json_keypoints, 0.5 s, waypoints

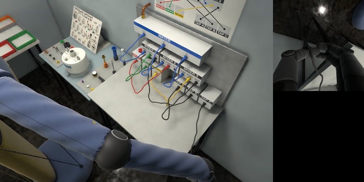R 617 -886 772, 15 35 -93, -51 83 23, 0, tips 0 -7 157, 15 3 159, -15 3 159. Base. Camera 254 -969 1961, 35 49 -80, 76 -64 -6
{"arm": {"points": [599.4, -927.5, 883.5, 622.4, -894.2, 770.1, 612.1, -877.6, 774.6], "thumb": [0.0, -7.5, 157.0], "index": [15.2, 3.3, 159.0], "middle": [-15.2, 3.3, 159.0]}, "base": [0.0, 0.0, 0.000]}

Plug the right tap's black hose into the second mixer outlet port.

{"arm": {"points": [587.3, -929.6, 881.3, 609.4, -896.3, 767.7, 599.4, -879.6, 772.5], "thumb": [0.0, -3.4, 154.6], "index": [15.2, -1.1, 156.8], "middle": [-15.2, -1.1, 156.8]}, "base": [0.0, 0.0, -0.001]}
